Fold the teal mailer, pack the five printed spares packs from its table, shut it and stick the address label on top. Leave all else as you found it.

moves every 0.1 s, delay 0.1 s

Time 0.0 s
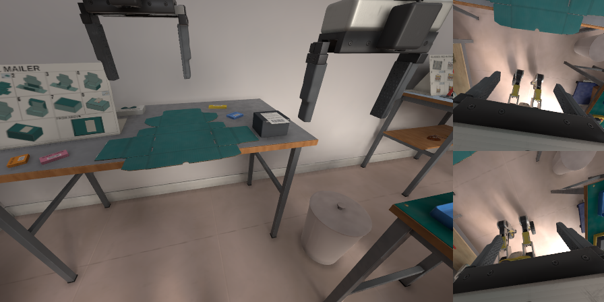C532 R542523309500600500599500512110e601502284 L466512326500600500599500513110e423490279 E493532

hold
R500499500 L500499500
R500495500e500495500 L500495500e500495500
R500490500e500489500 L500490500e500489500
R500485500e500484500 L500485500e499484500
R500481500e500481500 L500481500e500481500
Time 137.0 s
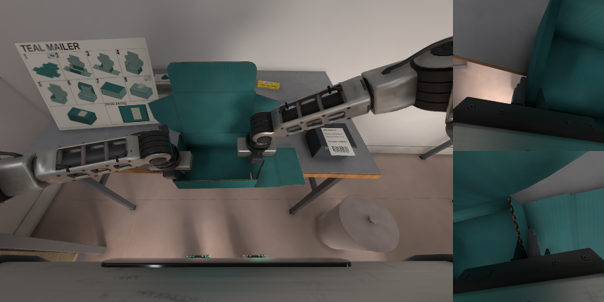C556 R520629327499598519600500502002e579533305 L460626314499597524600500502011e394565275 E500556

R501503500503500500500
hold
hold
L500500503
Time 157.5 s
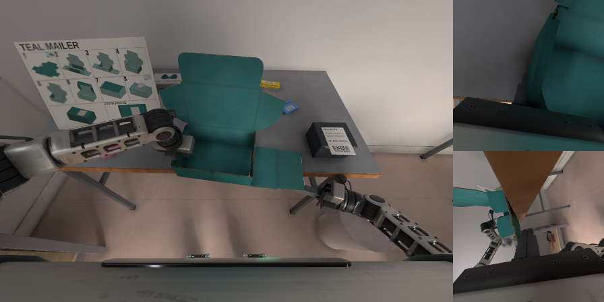C556 R555633303409519536520598498000e606581225 L461627329503597522599500486009e398563281 E500556

R498478500499500496500
R498477501500500496500
R497477501500500496500
R496477501499500495500
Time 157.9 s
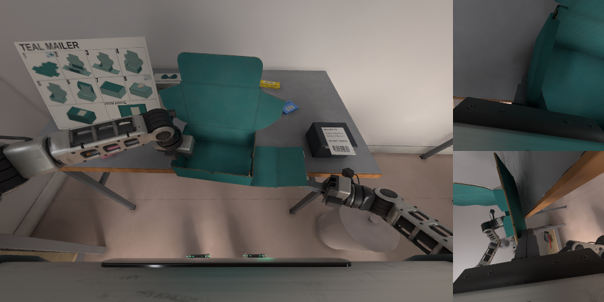C556 R554623303410525536526597497000e612574222 L461627329504597522599499486009e397563281 E500556

R494479501499500495500e515478502
R491480502499500495500
R489480503499500494500
R488479504499500494500
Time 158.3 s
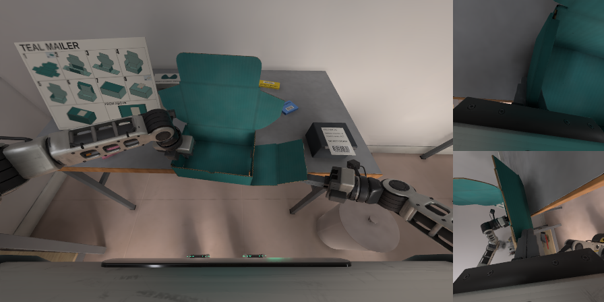C556 R551614304413533536534594495000e618565222 L461627329504597522599499486009e397563281 E500556

R488480503500500494500
R488481503500500494500
R487482503499500494500
R485483504499500494500
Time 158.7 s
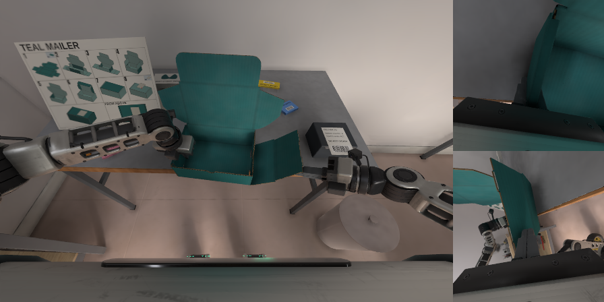C556 R546606305416541536543590495000e623555227 L461627329504597522599499487009e397563281 E500556

R483485504499500494500
R482487505499500494500
R481487505499500494500
R480486504499500494500
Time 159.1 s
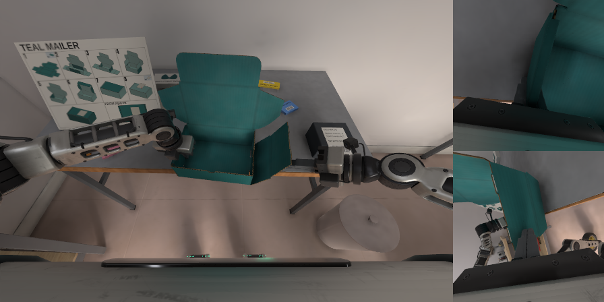C556 R538600307421550535551586494000e626547236 L461627329504598522599499487009e397563281 E500556

R480487504499500494500
R480489504499500494500
R480493505499500494500
R479496505499500494500
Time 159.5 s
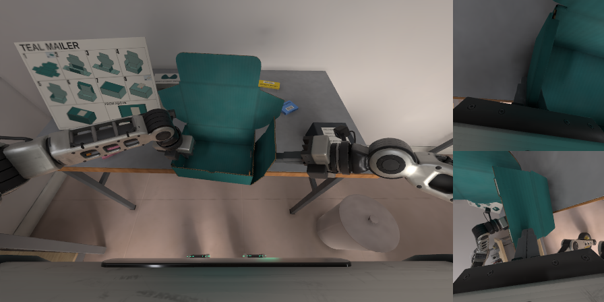C556 R530595308425557534559581493000e625550242 L461627329504597522599499487009e397563281 E500556

R478498505499501494500
R477498505499501493500
R477499505499500493500
R478500506499500493500
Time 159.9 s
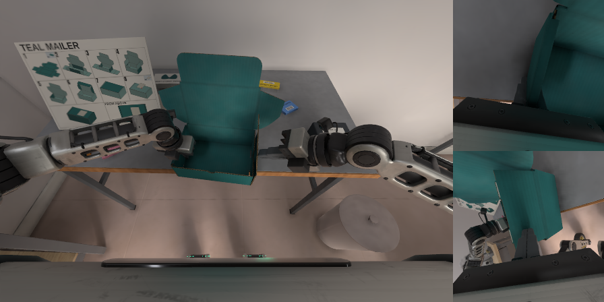C556 R520594310432565534566574491000e618563249 L461627329504597522599499487009e397563281 E500556

R479504506499500492500
R479508507499500491500
R481511508498500490500
R483513508498500489500
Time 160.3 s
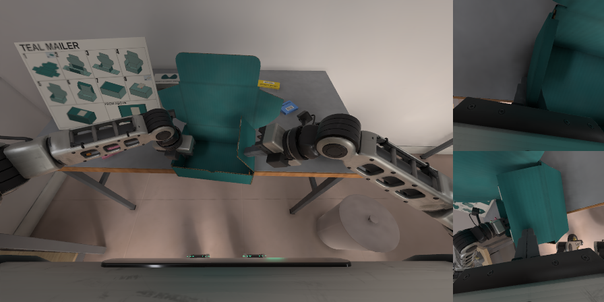C556 R511596313440573532575565490000e607574260 L460627329504598522599499488009e397563281 E500556

R486514508498500487500
R489515508498500486500
R492518508498500485500
R494519507498500485500
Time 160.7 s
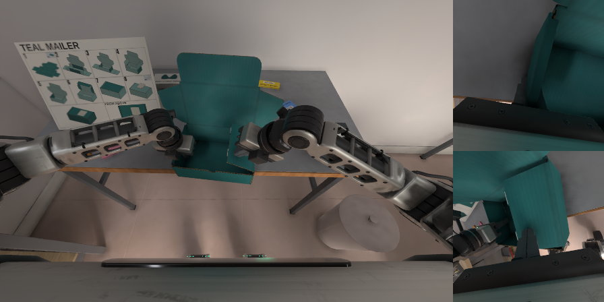C556 R506602316456584530586549489000e595578272 L460627329503598522599500488009e398563281 E500556

R497516506499500488500
R499512504499500491500
R500507502
hold
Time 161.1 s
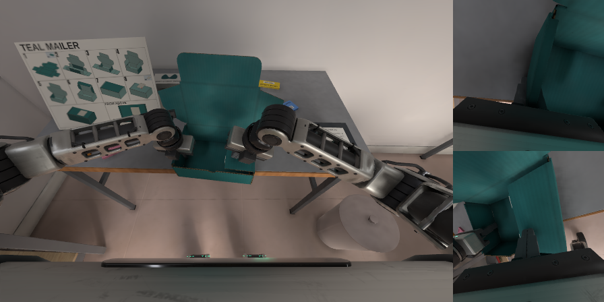C556 R505607318470591528593534488000e586579278 L460627329503598522599500488009e398563281 E500556

hold
R501501501499500496500
R501501501497500491500
R501499501495500487500
